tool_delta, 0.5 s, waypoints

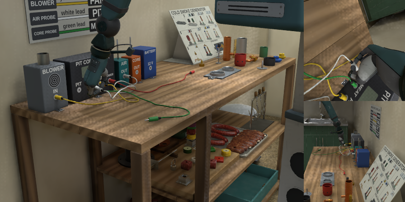R -184 341 1198, 2 77 64, -56 54 -63, 1, tips 18 35 106, 19 56 108, 6 45 62. Base. Camera 1192, -1 30 95, 100 2 0

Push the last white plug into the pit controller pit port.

R473520518501499491499t502517490i503484489m500500499 B500500500
